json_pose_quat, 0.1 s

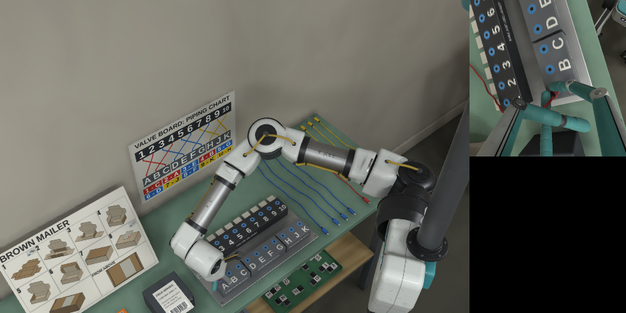R 500 -31 85, 5 -39 -92, -11 91 -39, 34, tips 0 53 154, 10 3 201, -6 0 198. Base. Camera 153 752 1565, 23 -63 -74, -95 -32 -2
{"arm": {"position": [0.500, -0.031, 0.085], "rotation": [0.012, -0.060, 0.978, -0.201], "gripper": 0.034, "thumb": [0.000, 0.053, 0.154], "index": [0.010, 0.003, 0.201], "middle": [-0.006, 0.000, 0.198]}, "base": [0.000, 0.000, 0.000]}

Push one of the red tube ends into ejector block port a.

{"arm": {"position": [0.500, -0.031, 0.083], "gripper": 0.041, "thumb": [0.000, 0.053, 0.155], "index": [0.011, 0.005, 0.202], "middle": [-0.012, 0.010, 0.202]}}
